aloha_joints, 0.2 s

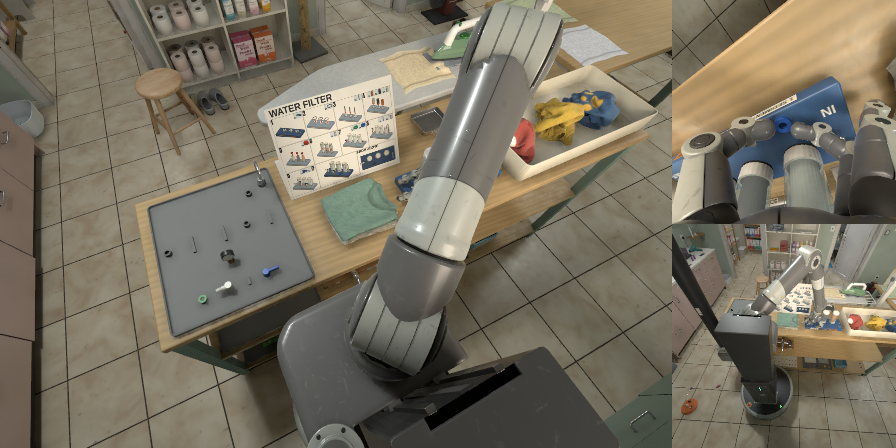R joints 51 50 -2 105 6 22 -124, 409 -436 33, 11 -7 -99, 56 83 0, 18, tips 0 -23 157, 30 110 169, 0 19 158, -30 116 165. Torso joints 902. Base. Head -26 60. Camera 0 127 894, 45 -22 -87, -44 -90 0
[0.890, 0.872, -0.031, 1.828, 0.101, 0.377, -2.169, 0.12, 0.000, -0.023, 0.157, 0.030, 0.110, 0.169, 0.000, 0.019, 0.158, -0.030, 0.116, 0.165, 0.902, 0.000, 0.000, 0.000, -0.454, 1.046]

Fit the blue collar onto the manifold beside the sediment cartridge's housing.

[0.886, 0.872, -0.035, 1.828, 0.101, 0.376, -2.165, 0.09, 0.000, -0.021, 0.157, 0.030, 0.111, 0.168, 0.000, 0.016, 0.158, -0.030, 0.109, 0.169, 0.902, 0.000, 0.000, 0.000, -0.453, 1.046]
